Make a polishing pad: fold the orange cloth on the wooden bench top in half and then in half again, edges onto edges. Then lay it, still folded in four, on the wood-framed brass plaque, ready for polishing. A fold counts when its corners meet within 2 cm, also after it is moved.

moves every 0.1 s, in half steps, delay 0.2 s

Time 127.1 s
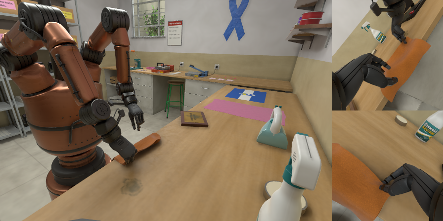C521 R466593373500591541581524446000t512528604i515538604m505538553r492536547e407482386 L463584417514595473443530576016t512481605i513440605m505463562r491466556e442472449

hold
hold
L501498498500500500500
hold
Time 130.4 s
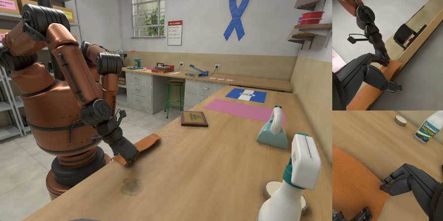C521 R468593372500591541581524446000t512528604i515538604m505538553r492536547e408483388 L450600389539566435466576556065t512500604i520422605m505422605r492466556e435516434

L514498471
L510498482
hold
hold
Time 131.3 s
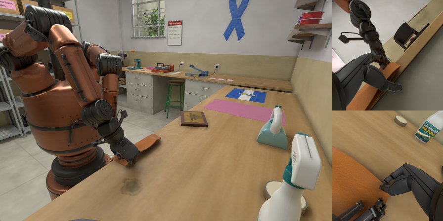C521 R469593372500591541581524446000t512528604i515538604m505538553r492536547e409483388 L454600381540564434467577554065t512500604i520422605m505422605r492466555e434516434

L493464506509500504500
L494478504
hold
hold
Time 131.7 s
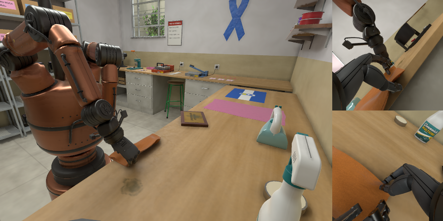C521 R469593372500591541581524446000t512528604i515538604m505538553r492536547e409483388 L453592382539568437465574558065t512500604i520422605m505422605r492466555e435506434

hold
Lt500496500i500505500m500503500
Lt500494500i500506500m500505500
Li500506500
Lt500495500i500506500m500505500
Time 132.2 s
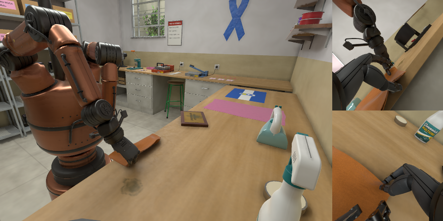C521 R469593372500591541581524446000t512528604i515538604m505538553r492536547e409483388 L453592382539568437465574558064t512499604i520423605m505422605r492466555e435505434

Lt500495500i500506500m500505500
Lt500495500i500505500m500505500
Lt500495500i500505500m500505500
Lt500495500i500505500m500505500
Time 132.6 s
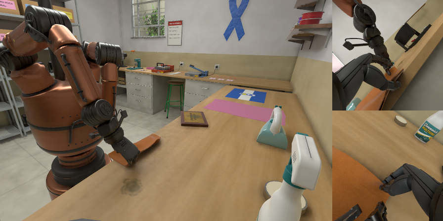C521 R469593372500591541581524446000t512528604i515538604m505538553r492536547e409483388 L453592382539568437465574558050t513493604i520431605m505428605r492466555e435505434

Lt500496500i500505500m500505500
Lt500496500i500504500m500505500
Lt500496500i500505500m500505500
Lt500496500i500504500m500505500
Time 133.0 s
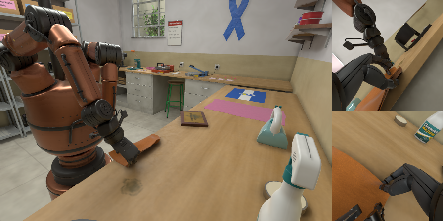C521 R469593372500591541581524446000t512528604i515538604m505538553r492536547e409483388 L453592382539568437465574558039t513487604i520437605m505434605r492466555e435505434

Lt500496500i500504500m500505500
Lt500496500i500504500m500505500
Lt500496500i500504500m500505500
Lt500496500i500504500m500505500
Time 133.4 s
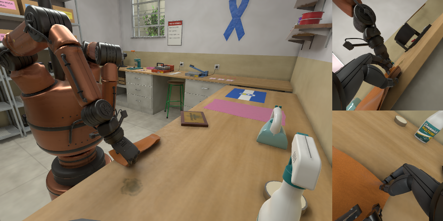C521 R469593372500591541581524446000t512528604i515538604m505538553r492536547e409483388 L453592382539568437465574558030t513483604i520441605m505440605r492466555e435505434

Lt500501500i500504500m500505500
Lt500501500i500504500m500505500
Li500505500m500506500
Li500505500m500506500
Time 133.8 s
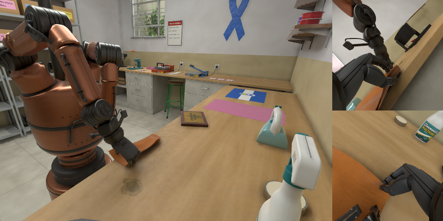C521 R469593372500591541581524446000t512528604i515538604m505538553r492536547e409483388 L453592382539568437465574558021t513480605i520447605m505446606r492466555e435505434

Li500505500m500506500
Li500505500m500506500
Li500505500m500506500
Li500505500m500506500
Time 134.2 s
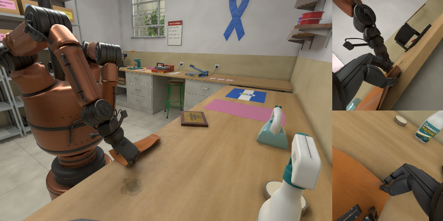C521 R469593372500591541581524446000t512528604i515538604m505538553r492536547e409483388 L453592382539568437465574558016t513482605i520452605m505453606r492466555e435505434

Li500505499m500506499
Li500506499
Lt500492499i499502499
Lt500494500i500501500
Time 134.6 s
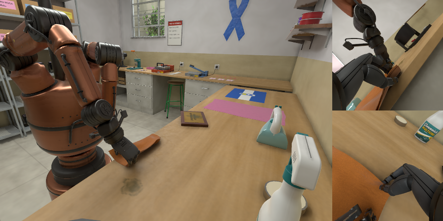C521 R469593372500591541581524446000t512528604i515538604m505538553r492536547e409483388 L453592382539568437465574558010t513482605i520458606m505460606r492466555e435505434

Li500501500
Lt500490498i500503499m500503498r500500499
Lt500489498r500500498
hold
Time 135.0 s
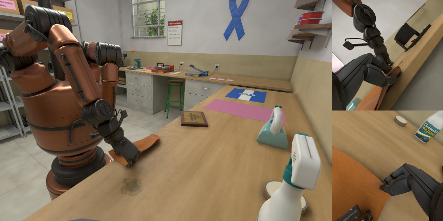C521 R469593372500591541581524446000t512528604i515538604m505538553r492536547e409483388 L453592383539568437465574558004t513479605i520461604m505463605r492466555e435505434

Lt500490498r500500498
Lt501489497i498503498m499504498r500500498
Li498503499m499503499r500500498
Lr500500498
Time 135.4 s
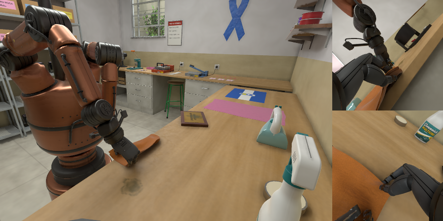C521 R469593372500591541581524446000t512528604i515538604m505538553r492536547e409483388 L453592382539568437465574558001t513476605i520463604m506463604r492466553e435505434

Lr500500498
Lm499504498r500500498
Lr500500498
R500498500 Lr500499498
R503480503499500502500 L502480505493500506500r500499498
R506454511495500502500 L508454512484500513500
R508432517491500505500 L513434516476500516500r500499499
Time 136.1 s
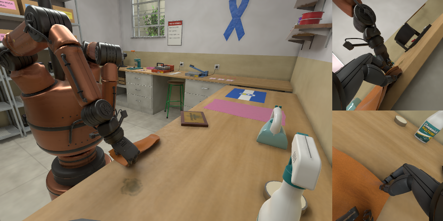C521 R469593372500591541581524446000t512528604i515538604m505538553r492536547e409483388 L453592382539568437465574558001t513476605i520462604m506463605r492466549e435505434

R510422517491500507500 L512424518471500518500r500499499
R510418517491500507500 L512420518469500521500
R509416515491500505500 L511418516470500520500
R506412511493500506500 L508414512471500518500
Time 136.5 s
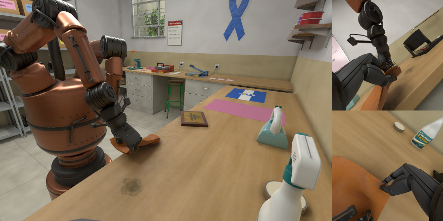C521 R471579374497593536580524445000t512528604i515538604m505538553r492536547e410473399 L455579385532560427456578545001t513476605i520462604m506463605r492464548e441497438

R500412504493500506500e493462567 L502414505472500519500e510450526
R497412497491500505500 L497414497475500518500
R495410491493500506500 L495414491477500514500
R493412491493500506500 L493414491478500515500
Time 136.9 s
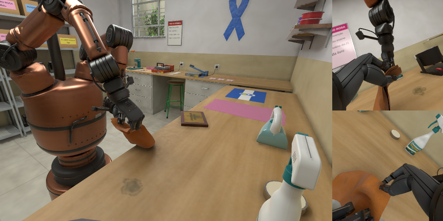C521 R472563376493595531579524444000t512528604i515538604m505538553r492536547e409463414 L457562387525548416446579529001t513476605i520462604m506463605r492464547e445486445

R492412488494500504500 L491414490478500515500
R491418490494500504500 L493420491479500513500
R493426491494500504500e486482522 L493428491483500510500
R496452494e494490515 L496452494489500506500
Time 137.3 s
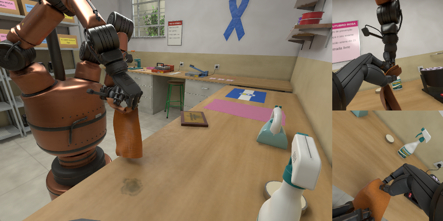C521 R470541374490596525578523442000t512528604i515538604m505538553r492536547e404455422 L455540385519534408435575514001t513476605i520462604m506463605r492464547e446474451

R499482497 L497482497495500502500
L501498498
R500500500
hold
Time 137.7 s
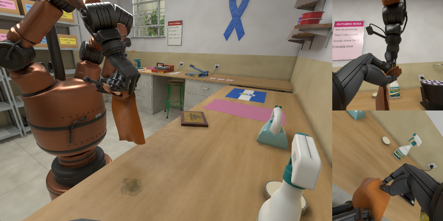C521 R469530373488597522578523441000t512528604i515538604m505538553r492536547e402452425 L454529384518526405431572507001t513476605i520462604m506463605r492464547e445468454

hold
hold
hold
hold
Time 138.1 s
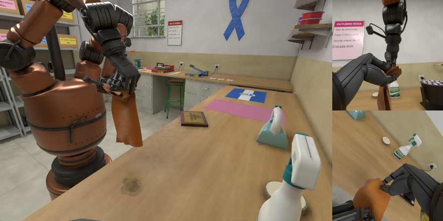C521 R469530373488597522578523441000t512528604i515538604m505538553r492536547e402452425 L454529383518526405431572507001t513476605i520462604m506463605r492464547e445469454

hold
hold
hold
hold
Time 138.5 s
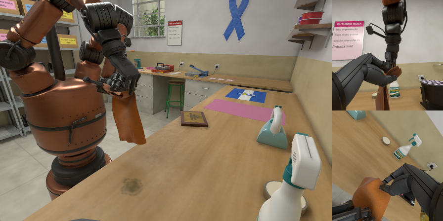C521 R469530373488597522578523441000t512528604i515538604m505538553r492536547e402452425 L454529383518526405431572507001t513476605i520462604m506463605r492464547e445469454

hold
hold
hold
hold
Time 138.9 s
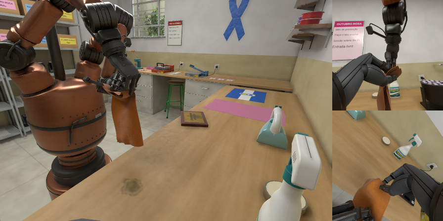C521 R469530373488597522578523441000t512528604i515538604m505538553r492536547e402452425 L454529383518526405431572507001t513476605i520462604m506463605r492464547e445469454

hold
hold
R505524509 L503522508
R510548517499498502500 L508546517
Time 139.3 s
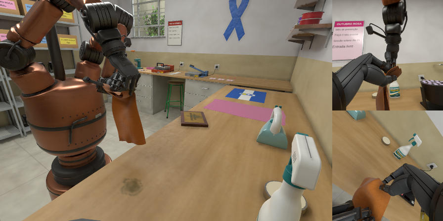C521 R469530373488597522578523441000t512528604i515538604m505538553r492536547e402452425 L454529383518526405431572507001t513476605i520462604m506463605r492464547e445469454

R517558527 L517554527
R524554534 L524550536
R529544545 L529542545
R532536553 L531536550
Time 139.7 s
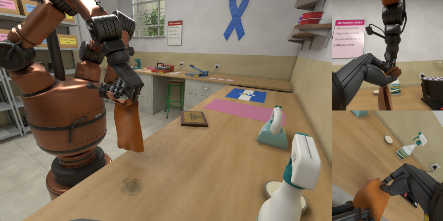C521 R472538376487597522578524442000t512528604i515538604m505538553r492536547e405456426 L456538387518526405431572507001t513476605i520462604m506463605r492464547e448475453

R534532554 L534534554
R534532554e519534537 L535534554e521526518
R532536551 L534534552e518528514
R531538550 L533536549e529534530
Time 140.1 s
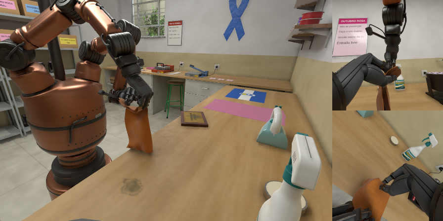C521 R478547385487597522578524442000t512528604i515538604m505538553r492536547e410462431 L462545396518526405431572507001t513476605i520462604m506463605r492464547e453482456

R531538548 L531540548e540542550
R531540548 L531540548e541544561
R531540550 L531540548e538546569
R531538548 L531540548e534544569
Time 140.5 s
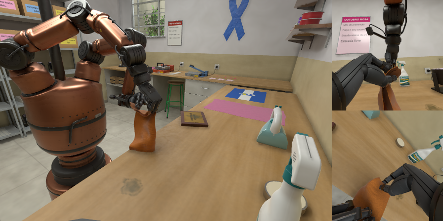C521 R486556398487597522578524442000t512528604i515539604m505538553r492536547e414470438 L470555409518526405431572507001t513476605i520462604m506463605r492464547e460490463

R529538545 L530538546e527542568
R525534539 L526532540e521538568
R514522523 L516520524e511524544
L505504509e502506510
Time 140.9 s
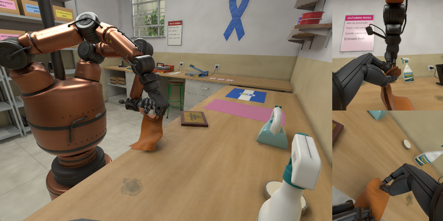C521 R493565409487597522578524442000t512528604i515539604m505538553r492536547e417480443 L477563419518526405431572507001t513476605i520462604m506463605r492464547e467500478

L498498499e500500500
hold
hold
hold
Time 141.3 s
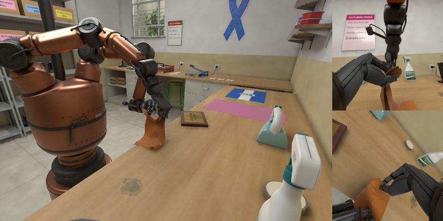C521 R495567412487597522578523442000t512528604i515539604m505538553r492536547e418483445 L479566422518526405432573507001t513476605i520462604m506463605r492464547e468502484

hold
hold
R498498499
hold
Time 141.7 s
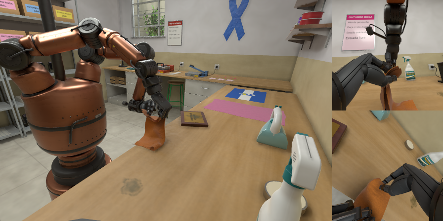C521 R495568412487597522578524442000t512528604i515539604m505538553r492536547e418483444 L479566422518526405431572507001t513476605i520462604m506463605r492464547e468503484

hold
R495510487503500497500 L493510486512498492500e500498496
R490520474507498494500 L486520472525496482500e499502493
R487524468509496495500 L482526466530496480500
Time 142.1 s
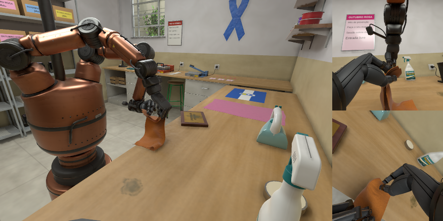C521 R494568411487597522578523442000t512528604i515539604m505538553r492536547e417483444 L479567422518527405432573508001t513476605i520462604m506463605r492464547e468503484

R487528470509496495500 L484530467530496480500
R490526474509496493500 L487528470530496480500
R492528479509494495500 L489528476531494483500
R493528482509494495500 L490528478531494483500
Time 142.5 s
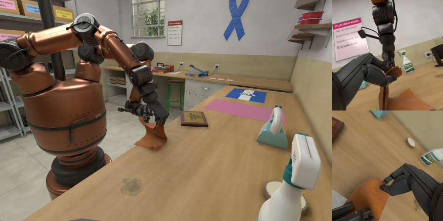C521 R492574405491595528581524446000t512528604i515539604m505538553r492536547e418481435 L476573415526544414443579523001t513476605i520462604m506463605r492464547e467503479

R493530482509494495500 L490530478531496483500
R493532482511496496500 L490534478529496484500
R495536482511496496500 L488538477529494484500
R494538484509496495500 L490540478529494484500
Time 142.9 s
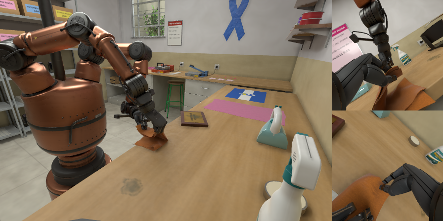C521 R490580401493594535584524451000t512528604i515539604m505538553r492536547e419482424 L474581410536559428452578540001t513476605i520462604m506463605r492464547e465502471

R495536487507496494500 L492538483525496487500
R497522492 L495522491514498493500
L499506497
hold
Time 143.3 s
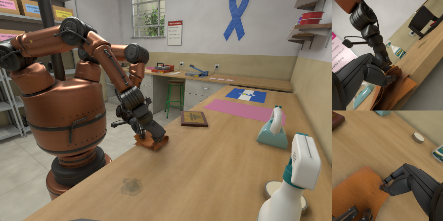C521 R489588398495592540586524455000t512528604i515539604m505538553r492536547e419487413 L473589407545567441458574552001t513476605i520462604m506463605r492464547e461505464

hold
hold
hold
R501506498 L501502498
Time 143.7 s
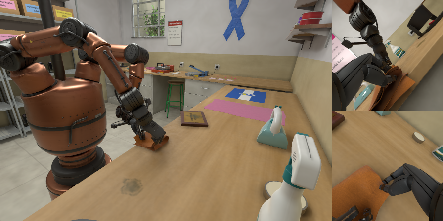C521 R489589398495592540586524455000t512528604i515538604m505538553r492536547e419488412 L473590407545568442459574553001t513476605i520462604m506463605r492464547e461506463

R503512499 L503504497
R503514499502498501500 L501504498
R499512502 L499502502
R493506506 L493502506
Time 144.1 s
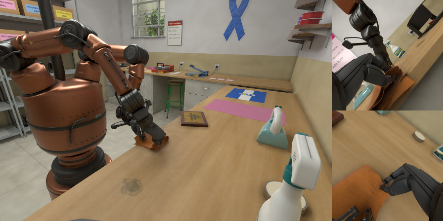C521 R490590397495591540586524455000t512528604i515539604m505538553r492536547e419489411 L473590406545568442459574553001t513476605i520462604m506463605r492464547e461506463

R487502510 L487500510
R486498512 L486498512
R487498510e496486498 L487498510
R491500507e498492504 L493500506
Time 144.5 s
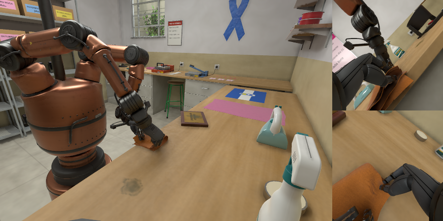C521 R488592399494591541586525456000t512528604i515539604m505538553r492536547e419490410 L472591407545567442459574553001t513476605i520462604m506463605r492464547e461507463

L497500503
hold
hold
hold
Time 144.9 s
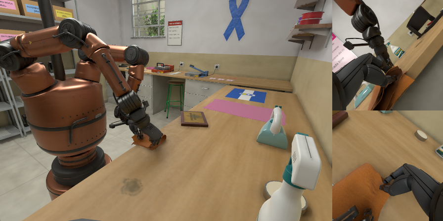C521 R487592400495591541586525456000t512528604i515539604m505538553r492536547e418488410 L470591409545568442459574553001t513476605i520462604m506463605r492464547e461507463

Lt506491498
hold
hold
hold
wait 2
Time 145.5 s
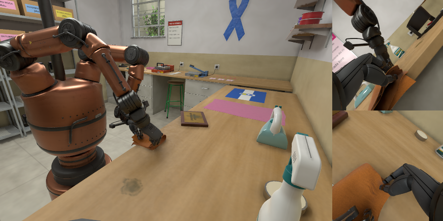C521 R487592400494591541586525456000t512528604i515539604m505538553r492536547e419488411 L470591409545567442459574553001t516476605i520462604m506463605r492464547e461507463

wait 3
Lt506495500i500496501m500496500
hold
Lt506494500
Lt505495500i500496501m500496500
Lt504496500i500496501m499496500
Lt504497500i499496501m499497500
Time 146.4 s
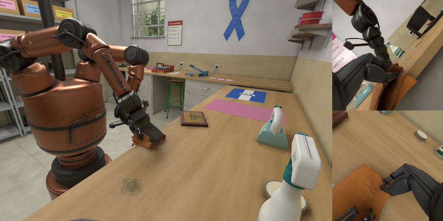C521 R487592400494591541586525456000t512528604i515539604m505538553r492536547e418488411 L470591409545568442459574553001t522472605i520457606m506459605r492464547e461507463

Lm499500499
Lm499501498
Li499499500
Lm499501499
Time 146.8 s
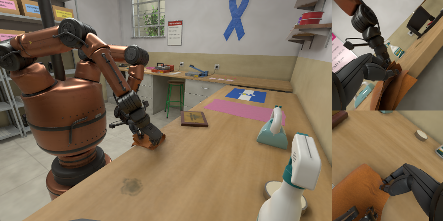C521 R487592400494591541586525456000t512528604i515539604m505538553r492536547e418488411 L470591409545568442459574553001t526468605i519453607m504457603r492464547e461507463

hold
Li499501499
L500500500503500499500t488503500i502497499m501492503r500502506
L498498499512500492500t486508499i502493499m501488502
L497496497522500485500t489508499m502489502r500501505
L497494497527500483500t495505499r500500504
L497494497528500481500
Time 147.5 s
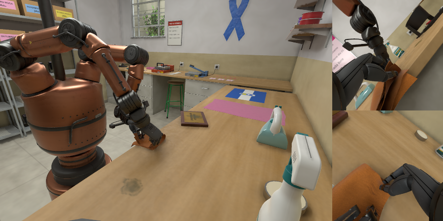C521 R487592400494591541586525456000t512528604i515539604m505538553r492536547e418488411 L470591409547569444460573556007t518471605i519450605m504452605r492466551e461506462

L497496497528498481500t499501500m500499500
L497496497525498482500
L497494497525500482500
L497496497527500483500
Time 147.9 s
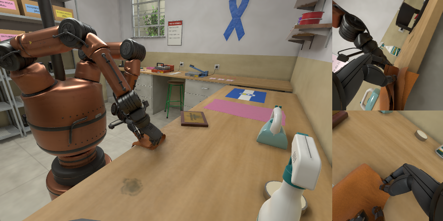C521 R487592400494591541586525456000t512528604i515539604m505538553r492536547e419488411 L470590408557572459469564570017t513475604i520446605m506446605r492466555e457500457

L498496495527500483500
L498496495527500483500
L495496496527500483500
L497496497525500482500
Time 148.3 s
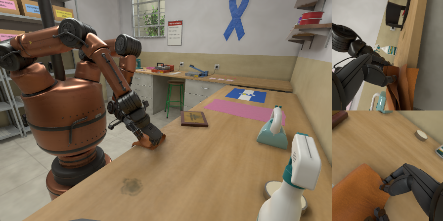C521 R487592400494591541586525456000t512528604i515539604m505538553r492536547e419488411 L470589408565571472476554581018t513476604i520446605m505445605r492466555e453496451

L498498499516500489500
hold
hold
hold
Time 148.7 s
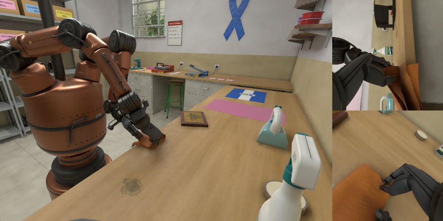C521 R487592400495591541586525456000t512528604i515539604m505538553r492536547e419488411 L470588407574566485483540590018t513476604i520446605m505445605r492466555e448493446

Lt500495500i500505500m500505500
hold
Li500505500m500505500
Lt500495500i500506500m500505500
